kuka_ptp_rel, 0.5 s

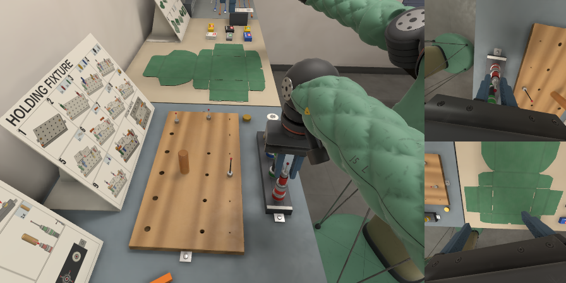R joints 53 90 -25 115 -78 115 -153, 528 -612 274, 0 0 -100, 0 -100 0, 110. L joints 99 35 -92 127 97 -88 161, 560 15 97, 0 0 -100, 94 -35 0, 21. Torso joints 579. Base. Camera 798 336 516, -17 -72 -67, -98 22 1

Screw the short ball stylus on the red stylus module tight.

L: PTP_REL {A1 0.04, A2 0.13, A3 0.04, A4 0.23, A5 -0.33, A6 0.15, A7 0.24}
L: GRIP(0.4)
